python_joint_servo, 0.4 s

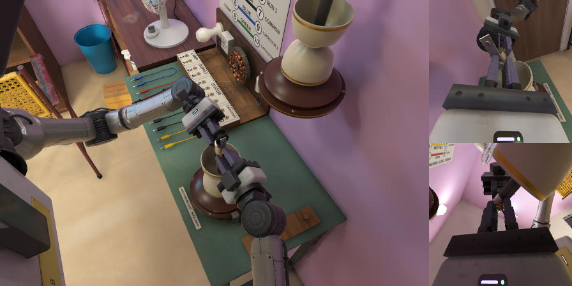R joints 52 27 -63 104 115 -30 80, 481 71 272, 0 100 -7, -69 -5 -72, 16. L joints 25 30 -17 107 116 -67 86, 480 130 272, 1 -100 -1, -82 0 -58, 12. Torso joints 325. Base. Camera 308 -250 866, 23 52 -83, 90 -43 -2
right.servo_j([0.913, 0.476, -1.107, 1.821, 2.004, -0.520, 1.394])
right.gripper.move(0.016)
left.servo_j([0.428, 0.529, -0.293, 1.868, 2.019, -1.171, 1.509])
left.gripper.move(0.012)
torso.move(0.325)
base.move(0.000, 0.000, 0.000)

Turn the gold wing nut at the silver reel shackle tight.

right.servo_j([0.994, 0.506, -1.213, 1.820, 2.133, -0.452, 1.891])
left.servo_j([0.413, 0.473, -0.232, 1.867, 1.969, -1.239, 1.044])
left.gripper.move(0.000)
